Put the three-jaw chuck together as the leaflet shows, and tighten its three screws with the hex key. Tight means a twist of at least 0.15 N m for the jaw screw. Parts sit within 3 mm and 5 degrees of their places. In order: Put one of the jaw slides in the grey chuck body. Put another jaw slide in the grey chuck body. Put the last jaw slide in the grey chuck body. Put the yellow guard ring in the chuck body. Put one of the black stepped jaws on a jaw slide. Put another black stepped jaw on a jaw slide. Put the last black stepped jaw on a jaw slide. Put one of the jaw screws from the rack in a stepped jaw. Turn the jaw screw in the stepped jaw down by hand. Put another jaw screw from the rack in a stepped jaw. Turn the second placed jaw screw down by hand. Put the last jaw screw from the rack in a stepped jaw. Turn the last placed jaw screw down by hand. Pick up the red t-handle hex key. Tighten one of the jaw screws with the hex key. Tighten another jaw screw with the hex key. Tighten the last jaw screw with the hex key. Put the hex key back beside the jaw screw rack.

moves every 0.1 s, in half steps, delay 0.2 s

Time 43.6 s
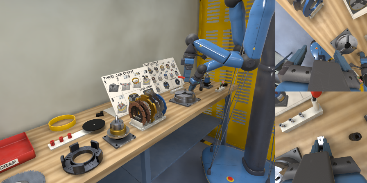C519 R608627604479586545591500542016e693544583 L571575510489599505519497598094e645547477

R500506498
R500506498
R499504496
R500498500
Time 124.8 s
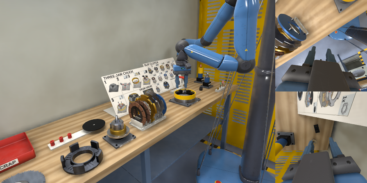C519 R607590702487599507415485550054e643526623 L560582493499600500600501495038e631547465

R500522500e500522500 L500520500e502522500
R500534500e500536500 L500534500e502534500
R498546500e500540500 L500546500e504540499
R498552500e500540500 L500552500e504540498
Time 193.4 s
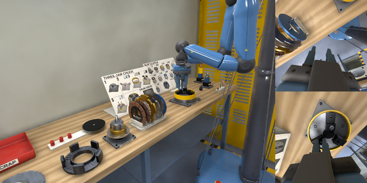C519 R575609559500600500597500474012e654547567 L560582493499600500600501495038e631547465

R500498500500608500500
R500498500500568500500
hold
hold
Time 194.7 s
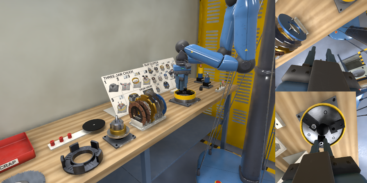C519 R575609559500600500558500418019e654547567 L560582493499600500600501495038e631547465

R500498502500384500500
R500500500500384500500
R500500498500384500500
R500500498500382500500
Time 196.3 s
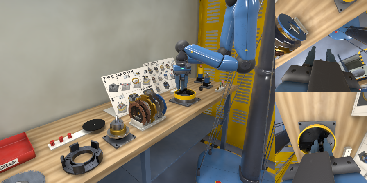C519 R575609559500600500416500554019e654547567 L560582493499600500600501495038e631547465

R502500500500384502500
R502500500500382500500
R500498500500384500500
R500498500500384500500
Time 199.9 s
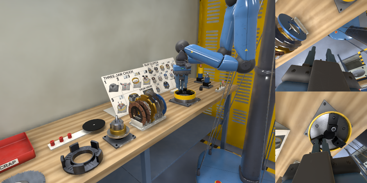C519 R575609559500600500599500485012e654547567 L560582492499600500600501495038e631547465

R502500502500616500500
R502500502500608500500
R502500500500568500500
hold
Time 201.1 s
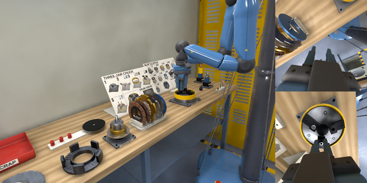C519 R575610560500600500557500418019e655547567 L560582492499600500600501495038e631547465

R500500500500384500500
R500500500500384500500
R500498500500384500500
R500498500500382500500
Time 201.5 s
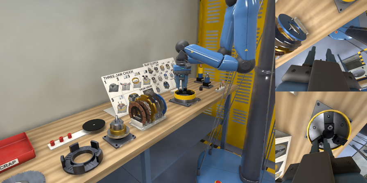C519 R575610560500600500599500488019e655547567 L560582493499600500600501495038e631547465

R500500500500382500500
R500500500500384500500
R500498500500384500500
R500498500500384500500
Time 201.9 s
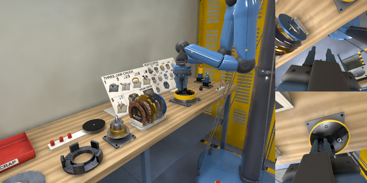C519 R575610560500600500562500578019e655547567 L560582493499600500600501495038e631547465

R500500500500384500500
R500500500500382500500
R500500500500382500500
R500500500500384500500
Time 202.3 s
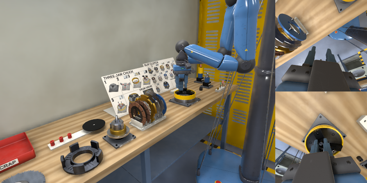C519 R575610560500600500478500598019e655547567 L560582493499600500600501495038e631547465

R500500500502384500500
R500498500502382500500
R500498498500382500500
R500500498500384500500
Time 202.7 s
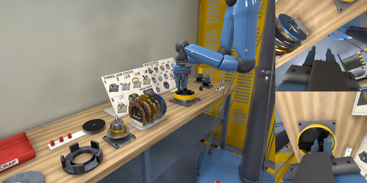C519 R575610560500600500416500554019e655547567 L560582493499600500600501495038e631547465

R502500500500384500500
R502498502500384500500
R500498500500384500500
R500500500500382500500
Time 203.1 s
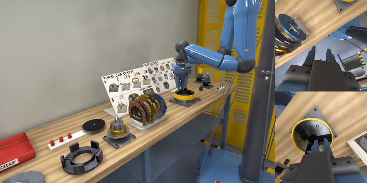C519 R575610559500600500406500467019e654547567 L560582493499600500600501495038e631547465

R500500500500382500500
R500500500500392500500
R500500500500434500500
R500500500500478500500
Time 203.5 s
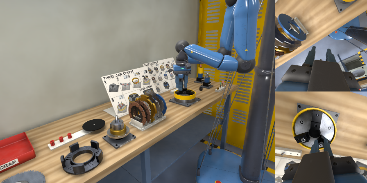C519 R575610559500600500466500406019e654547567 L560582493499600500600501495038e631547465

hold
hold
R500498500500508500481
R500498500500522500500
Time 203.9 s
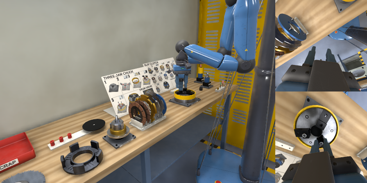C519 R575610559500600500485500401019e654547567 L560582493499600500600501495038e631547465

R500500500500550500500
R500500500500576500500
R500500500500596500500
R500500500500610500500
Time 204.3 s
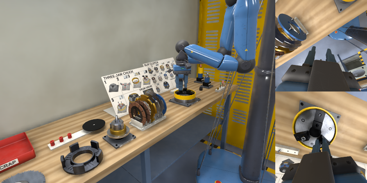C519 R575610559500600500458500409012e654547567 L560582493499600500600501495038e631547465

R500500500500616500500
R500500500500616500500
R500500500500616500500
R500500500500618500500
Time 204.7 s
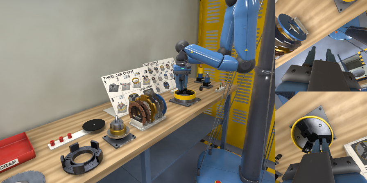C519 R575610559500600500405500470012e654547567 L560582493499600500600501495038e631547465

R500500500500618500500
R498500500500618500500
R498500500500616500500
R498500500500616500500
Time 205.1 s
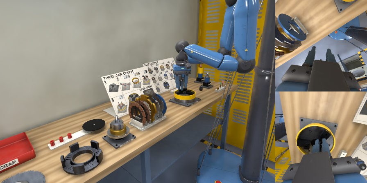C519 R575610560500600500417500556012e655547567 L560582493499600500600501495038e631547465

R500500498500616500500
R500500498500616500500
R500500498500618500500
R500500500500618500500
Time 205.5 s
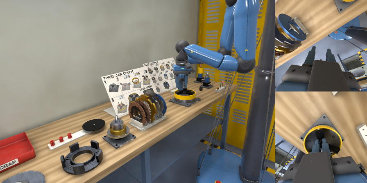C519 R575610559500600500492500600012e654547567 L560582493499600500600501495038e631547465

R500500500500616500500
R500500500500616500500
R500500500500618500500
R500500500500618500500
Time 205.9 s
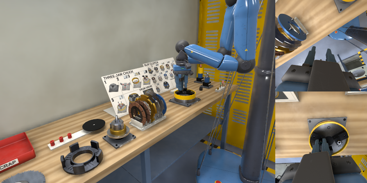C519 R575610559500600500573500568012e654547567 L560582493499600500600501495038e631547465

R500500500500616500500
R500500500500616500500
R500500500500616500500
R500500500500616500500
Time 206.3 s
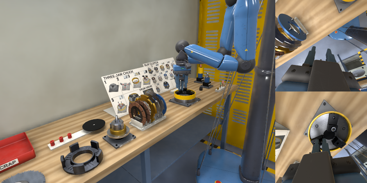C519 R575610559500600500599500485012e654547567 L560582493499600500600501495038e631547465

R502500500500618500500
R502500500500610500500
R502500500500566500500
R502500500500522500500
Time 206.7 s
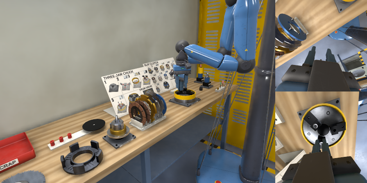C519 R575610559500600500551500414012e654547567 L560582493499600500600501495038e631547465

hold
hold
R502500500500500500517
hold
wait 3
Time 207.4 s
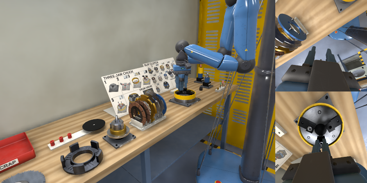C519 R575610559500600500533500406012e655547567 L560582493499600500600501495038e631547465

hold
hold
hold
hold
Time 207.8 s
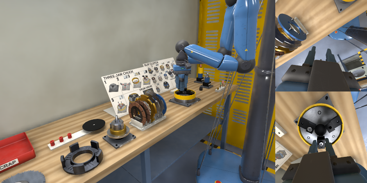C519 R575610559500600500533500406029e655547567 L560582493499600500600501495038e631547465

hold
R501480504500494500500
R503462510500484500500
R508466529500456500500
R508476549500426500500
R508482561500410498500
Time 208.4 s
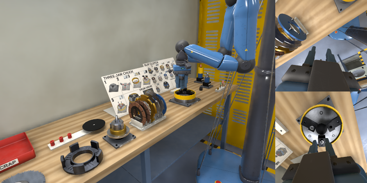C519 R575606560500600500538500408029e655547567 L560582493499600500600501495038e631547465

R508482565500404498500
R508484565500402500500
R512488563500402500500
R512492563502402500500
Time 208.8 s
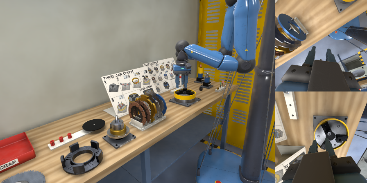C519 R577601573500600500586500449029e657547568 L560582493499600500600501495038e631547465

R510496563502402500500
R508498565500400500500
R511502567500400500500
R511506567502402500500
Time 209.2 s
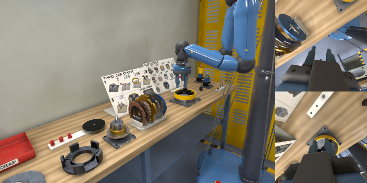C519 R580599587500600500598500521029e657547569 L560582493499600501600501495038e631547465

R510508565502402500500
R508514561500400500500
R506522560500398500500
R505530556502398500500
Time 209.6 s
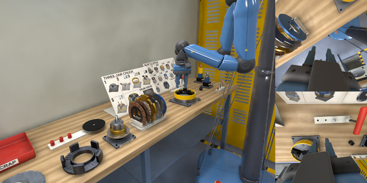C519 R582601604500600499548500588029e654547572 L560582493499600500600501495038e631547465

R507536554502396502500
R508538547500402502500
R507538541500414500500
R504536532502434500500
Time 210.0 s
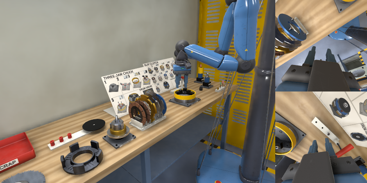C519 R583607615500600499481501598029e652547575 L560582493499600500600501495038e631547465

R501536520502460500500
R499528510502480500500
hold
hold
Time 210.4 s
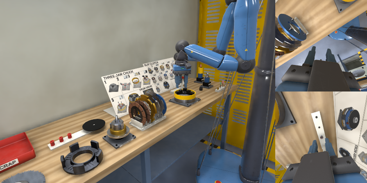C519 R584615622500600499436501577029e649546578 L560582493499600500600501495038e631547465

hold
hold
hold
R502516498
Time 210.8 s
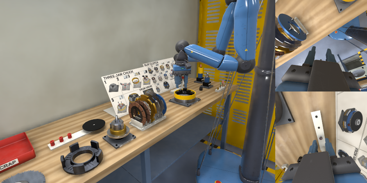C519 R584617622500600500434500575029e649546578 L560582493499600500600501495038e631547465

R502530498
R502532498
R502528500
R500524500
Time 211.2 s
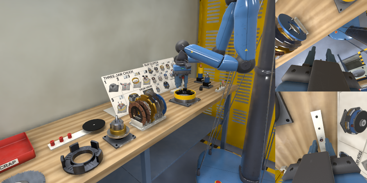C519 R584621622500600500434500575029e649546578 L560582493499600500600501495038e631547465

R500516500
R500508500
hold
hold
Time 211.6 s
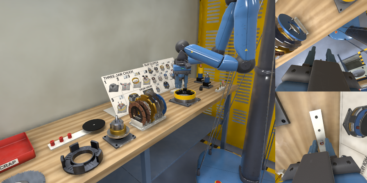C519 R584626622500600500434500575029e648546579 L560582493499600500600501495038e631547465

hold
R500500500500500500472
hold
hold
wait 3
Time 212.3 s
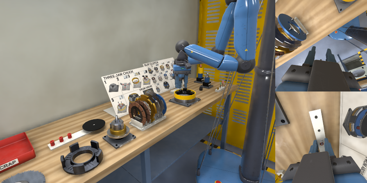C519 R584626622500600500434500575013e648546579 L560582493499600500600501495038e631547465

hold
hold
R502482498
R501462496500496500500
R500448488500484500500
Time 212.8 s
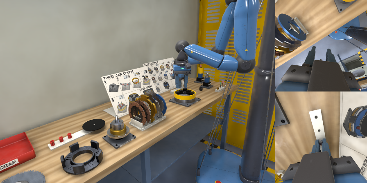C519 R584626622500600500434500575012e648546579 L560582493499600500600501495038e631547465

R501438474498468500500
R502426453498440500500
R504418437500416500500
R506418425500404500500
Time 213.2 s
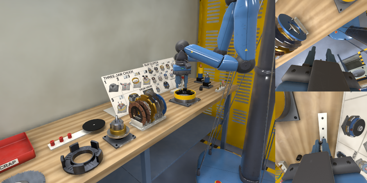C519 R584613618500600500421500561012e651546576 L560582493499600500600501495038e631547465

R507424414500398498500
R510444404500396498500
R511466396498398498500
R510486390498400498500
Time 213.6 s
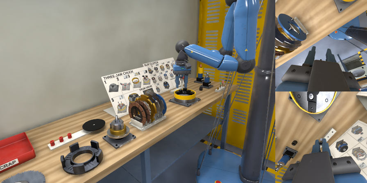C519 R586595598500600501402500483012e660548569 L560582492499600500600501495038e631547465

R509502386498400500500
R505512384498402500500
R502518387498406500500
R501524401498416498500
